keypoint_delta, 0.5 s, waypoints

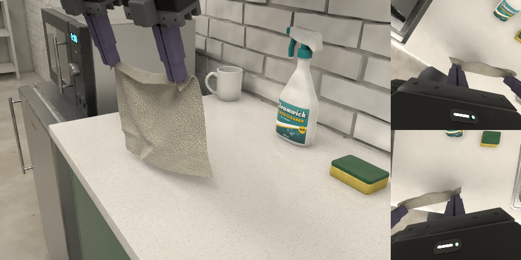R -28 169 612, 20 95 24, 78 0 -62, 2. L -156 169 713, 19 95 24, 78 0 -62, 2. Camera 406, 1 40 91, 100 -2 0

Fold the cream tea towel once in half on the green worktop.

R500500500504500498496500503 L500500500503500497496500503
